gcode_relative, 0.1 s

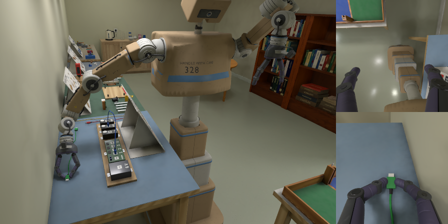R 188 -694 14, 72 -7 -69, -10 -99 0, 12, tips 0 -16 145, 0 12 146. L 380 152 450, 0 0 -100, 0 -100 0, 126, tips 0 75 146, 0 -74 147. Base. Camera 1049 -574 705, -84 34 -43, 36 93 4

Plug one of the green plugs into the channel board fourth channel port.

T1 G91 G1 X-1.1 Y-0.5 Z4.7 A0.0 B0.0 C0.0 S0.5
T1 M100 (index) 0.0 1.1 1.0
T2 G91 G1 X0.1 Y-0.4 Z0.0
